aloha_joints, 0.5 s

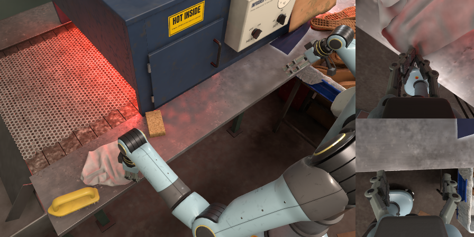R joints 1 21 128 18 -97 13, 432 -303 113, 47 0 -88, 0 -100 0, 104. L joints 18 32 83 27 -95 33, 470 478 10, 7 8 -99, 60 -80 -2, 2. Torso joints 439. Camera 38 615 934, 47 -36 -81, -61 -79 0
[0.316, 0.561, 1.445, 0.475, -1.662, 0.570, 0.02, 0.022, 0.364, 2.238, 0.320, -1.700, 0.228, 1.00, 0.439]

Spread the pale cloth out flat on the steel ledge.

[0.344, 0.600, 1.500, 0.532, -1.698, 0.566, 0.00, 0.023, 0.363, 2.238, 0.319, -1.700, 0.227, 1.00, 0.439]
